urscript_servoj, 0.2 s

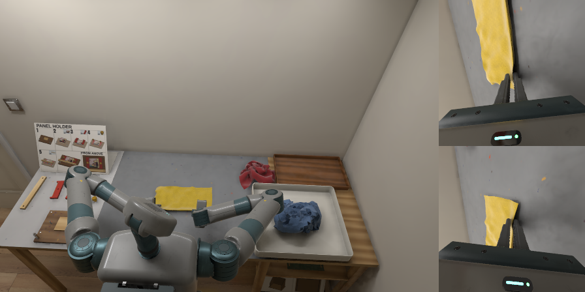R joints 70 35 -102 144 -158 98 18, 491 -108 25, 64 10 -76, -77 3 -64, 9. L joints 83 33 -117 144 -157 92 30, 492 120 22, 64 -9 -76, -77 -4 -64, 10. Torso joints 654. Base. Camera -354 -232 1349, 71 2 -70, 5 -100 2
servoj([1.2264, 0.6076, -1.7802, 2.5163, -2.7638, 1.7134, 0.3141]) # right
rq_move(237) # right
servoj([1.4438, 0.5744, -2.0420, 2.5193, -2.7480, 1.6083, 0.5238]) # left
rq_move(234) # left
set_torso([0.654])
set_base([0.000, 0.000, 0.0000])

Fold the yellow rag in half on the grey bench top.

servoj([1.2732, 0.6317, -1.7035, 2.5050, -2.5225, 1.6488, 0.2869]) # right
rq_move(236) # right
servoj([1.5018, 0.5981, -1.9827, 2.5168, -2.5262, 1.5165, 0.4808]) # left
set_base([0.000, 0.000, -0.0005])
